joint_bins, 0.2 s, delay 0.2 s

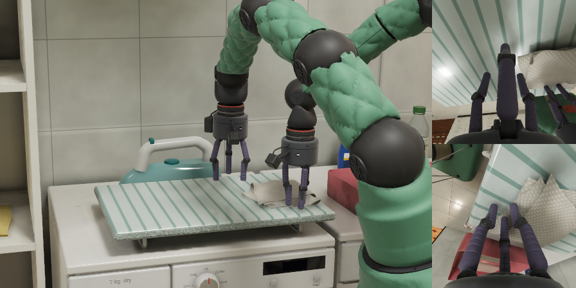R joints -33 46 21 79 -23 48 79, 493 134 78, 0 1 -100, 48 88 1, 26. L joints 5 37 16 71 -25 57 24, 628 255 112, 0 1 -100, 26 -96 -1, 61. Torso joints 246. Camera -948 759 592, 93 -28 -24, -28 -96 1

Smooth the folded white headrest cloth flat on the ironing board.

126 125 127 129 128 131 130 71 127 131 127 127 130 127 100 152 128
